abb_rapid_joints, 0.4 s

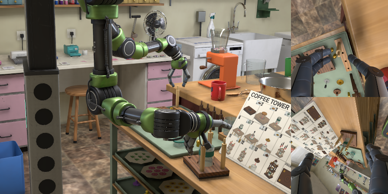R joints 71 -6 104 82 -88 133, 379 -441 226, 57 54 -62, -81 22 -55, 126, tips 0 -75 146, 12 74 147, -12 74 147. L joints 32 33 60 31 -67 128, 645 507 158, 0 0 -100, 97 -26 0, 41, tips 0 29 146, 12 -29 147, -12 -29 146. Torso joints 710. Base. Camera -198 -1606 725, 28 92 -27, 96 -29 2
T_ROB_R: MoveAbsJ [70.9,-5.9,104.2,82.5,-87.7,132.8], vmax, fine, tool0;
T_ROB_R: g_MoveTo 126.1;
T_ROB_R: Set_thumb [0.0,-74.9,145.6];
T_ROB_R: Set_index [11.5,73.6,146.7];
T_ROB_R: Set_middle [-11.5,73.6,146.7];
T_ROB_L: MoveAbsJ [31.6,33.2,60.3,30.7,-66.9,127.7], vmax, fine, tool0;
T_ROB_L: g_MoveTo 40.7;
T_ROB_L: Set_thumb [0.0,29.2,145.5];
T_ROB_L: Set_index [11.5,-28.5,146.7];
T_ROB_L: Set_middle [-11.5,-28.6,146.4];
Set_torso [709.6];
Set_base [0.0,0.0,0.0];

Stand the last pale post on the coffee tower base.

T_ROB_L: MoveAbsJ [31.6,34.0,53.1,32.3,-61.4,124.1], vmax, fine, tool0;
T_ROB_L: g_MoveTo 41.3;
T_ROB_L: Set_thumb [0.0,29.5,145.6];
T_ROB_L: Set_index [11.5,-28.2,146.6];
T_ROB_L: Set_middle [-11.5,-28.9,146.5];
